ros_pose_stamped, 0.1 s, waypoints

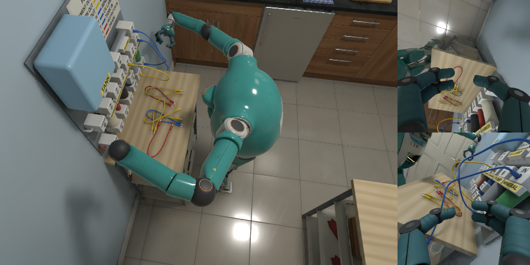R 485 -408 1030, 2 99 -11, 79 5 61, 26, tips 0 -22 129, 12 21 130, -12 21 130. L 413 408 1131, 5 -17 -98, 97 25 0, 30, tips 0 25 129, 12 -23 130, -12 -23 131. Base. Camera 94 749 2109, 7 -48 -88, -99 -15 0
right_pose: {position: {x: 0.4848, y: -0.4081, z: 1.0303}, orientation: {x: -0.336, y: -0.664, z: -0.603, w: 0.288}}
right_gripper: {position: 0.0258}
right_thumb: {thumb_x: 0.0000, thumb_y: -0.0222, thumb_z: 0.1293}
right_index: {index_x: 0.0115, index_y: 0.0207, index_z: 0.1303}
right_middle: {middle_x: -0.0115, middle_y: 0.0207, middle_z: 0.1305}
left_pose: {position: {x: 0.4133, y: 0.4075, z: 1.1305}, orientation: {x: 0.609, y: 0.789, z: -0.052, w: 0.069}}
left_gripper: {position: 0.0304}
left_thumb: {thumb_x: 0.0000, thumb_y: 0.0246, thumb_z: 0.1291}
left_index: {index_x: 0.0115, index_y: -0.0227, index_z: 0.1303}
left_middle: {middle_x: -0.0115, middle_y: -0.0231, middle_z: 0.1307}
base: {forward: 0.0000, left: 0.0000, turn_left: 0.000}

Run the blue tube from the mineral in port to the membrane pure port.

right_pose: {position: {x: 0.4847, y: -0.4080, z: 1.0307}, orientation: {x: -0.332, y: -0.669, z: -0.602, w: 0.283}}
right_gripper: {position: 0.0259}
right_thumb: {thumb_x: 0.0000, thumb_y: -0.0224, thumb_z: 0.1294}
right_index: {index_x: 0.0115, index_y: 0.0208, index_z: 0.1303}
right_middle: {middle_x: -0.0115, middle_y: 0.0208, middle_z: 0.1304}
left_pose: {position: {x: 0.4131, y: 0.4068, z: 1.1313}, orientation: {x: 0.609, y: 0.789, z: -0.051, w: 0.071}}
left_gripper: {position: 0.0301}
left_thumb: {thumb_x: 0.0000, thumb_y: 0.0249, thumb_z: 0.1299}
left_index: {index_x: 0.0115, index_y: -0.0225, index_z: 0.1303}
left_middle: {middle_x: -0.0115, middle_y: -0.0235, middle_z: 0.1310}
base: {forward: 0.0000, left: -0.0003, turn_left: 0.000}
